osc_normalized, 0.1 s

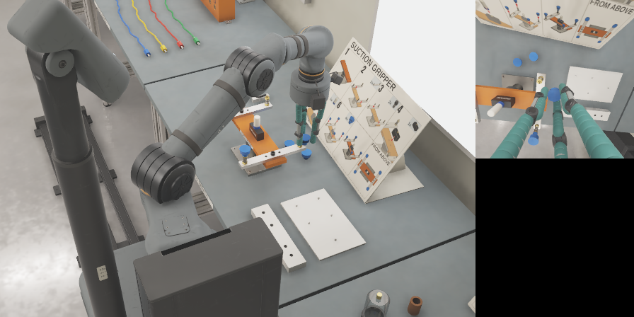R 401 -483 171, -1 0 -100, -65 -76 0, 28. Base. Camera -695 229 1273, 67 -31 -67, -42 -91 0

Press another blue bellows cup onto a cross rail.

[0.054, -0.018, -0.022, 0.000, 0.000, 0.000, 0.58, 0.000, 0.000, 0.000]
